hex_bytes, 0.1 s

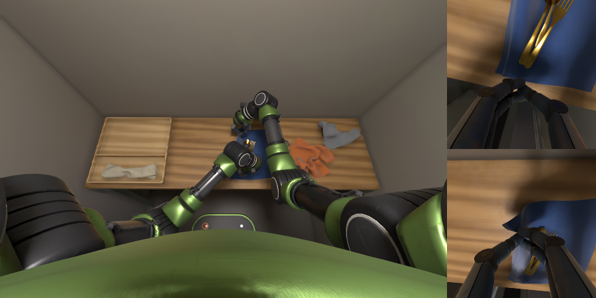R 80 835 468, -7 100 0, 99 7 11, 0, tips 0 -5 145, 12 3 147, -12 3 147. L 101 837 260, -7 100 0, 99 7 11, 0, tips 0 2 144, 12 -3 146, -12 -3 146. Base. Head 0 66. Camera 918, 0 91 41, 100 0 0

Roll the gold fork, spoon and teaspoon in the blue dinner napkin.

7FE8187F2809801800FFF8008008008008008008008008008018137F4811802800FFF800800800800800800800800800800800800800800
